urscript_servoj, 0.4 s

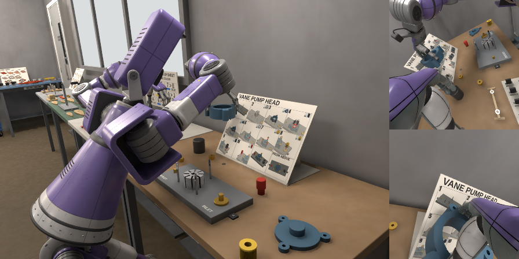R joints 147 -7 -93 73 -100 100 -79, 535 122 221, -1 0 -100, 91 -42 -1, 96, tips 16 -10 123, 21 111 119, 2 111 125, -13 109 121. L joints 98 104 -40 112 132 -86 -43, 339 369 229, 0 0 -100, -48 87 1, 84, tips 15 3 124, 23 -97 126, 6 -96 126, -10 -41 66. Torso joints 352. Base. Camera -156 -907 517, 45 84 -30, 87 -49 -7
servoj([2.5742, -0.1156, -1.6224, 1.2816, -1.7383, 1.7488, -1.3770]) # right
rq_move(0) # right
set_thumb([0.016, -0.010, 0.123]) # right
set_index([0.021, 0.111, 0.119]) # right
set_middle([0.002, 0.111, 0.125]) # right
set_ring([-0.013, 0.109, 0.121]) # right
servoj([1.7116, 1.8104, -0.6974, 1.9510, 2.3063, -1.5036, -0.7482]) # left
rq_move(32) # left
set_thumb([0.015, 0.003, 0.124]) # left
set_index([0.023, -0.097, 0.126]) # left
set_middle([0.006, -0.096, 0.126]) # left
set_ring([-0.010, -0.041, 0.066]) # left
set_torso([0.352])
set_base([0.000, 0.000, 0.0000])

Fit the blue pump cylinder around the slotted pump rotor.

servoj([2.5786, -0.1151, -1.6194, 1.2820, -1.7363, 1.7537, -1.3791]) # right
rq_move(13) # right
set_thumb([0.008, 0.009, 0.124]) # right
set_index([0.023, 0.111, 0.119]) # right
set_middle([0.003, 0.084, 0.127]) # right
set_ring([-0.012, 0.094, 0.124]) # right
servoj([1.7127, 1.8136, -0.6979, 1.9546, 2.3075, -1.5019, -0.7481]) # left
rq_move(31) # left
set_index([0.023, -0.096, 0.126]) # left
set_base([-0.060, -0.045, -0.0024])
